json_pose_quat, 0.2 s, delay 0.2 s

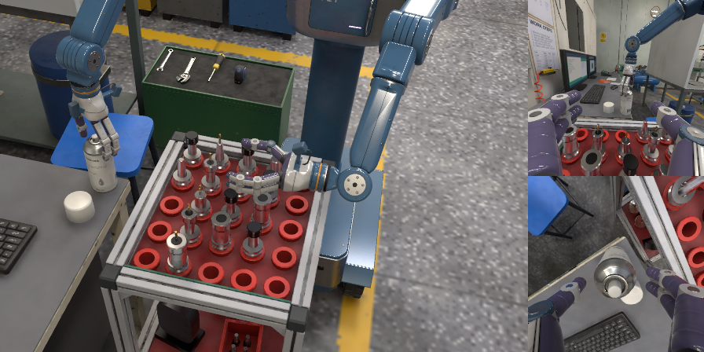R 567 -502 143, 1 -1 -100, 49 87 0, 83, tips 0 -51 145, 12 49 147, -12 50 147. L 641 -135 243, -1 -100 1, -100 1 1, 96, tips 0 57 146, 12 -56 147, -12 -56 147. Camera 1460 45 1038, -70 -11 -70, -21 97 6
{"right": {"position": [0.567, -0.502, 0.143], "rotation": [0.005, 0.255, 0.967, -0.003], "gripper": 0.083, "thumb": [0.000, -0.051, 0.145], "index": [0.012, 0.049, 0.147], "middle": [-0.012, 0.050, 0.147]}, "left": {"position": [0.641, -0.135, 0.243], "rotation": [0.505, 0.498, -0.499, 0.498], "gripper": 0.096, "thumb": [0.000, 0.057, 0.146], "index": [0.012, -0.056, 0.147], "middle": [-0.012, -0.056, 0.147]}}

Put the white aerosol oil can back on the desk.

{"right": {"position": [0.567, -0.503, 0.207], "rotation": [0.004, 0.255, 0.967, -0.003], "gripper": 0.100, "thumb": [0.000, -0.059, 0.145], "index": [0.012, 0.058, 0.147], "middle": [-0.012, 0.058, 0.147]}, "left": {"rotation": [0.504, 0.498, -0.499, 0.499], "gripper": 0.097, "thumb": [0.000, 0.058, 0.145]}}
